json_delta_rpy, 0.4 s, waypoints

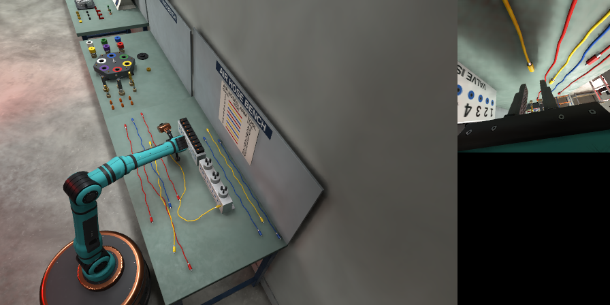R 713 257 66, -1 66 -75, -100 -1 0, 26. Base. Camera 204 -811 1450, 45 45 -77, 78 -62 9

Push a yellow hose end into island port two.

{"arm": {"position": {"x": 0.9, "y": 4.1, "z": -48.9}, "rotation": {"roll": 0.2, "pitch": 0.1, "yaw": 0.1}}, "base": {"forward": -0.1, "left": 0.0, "turn_left": 0.0}}
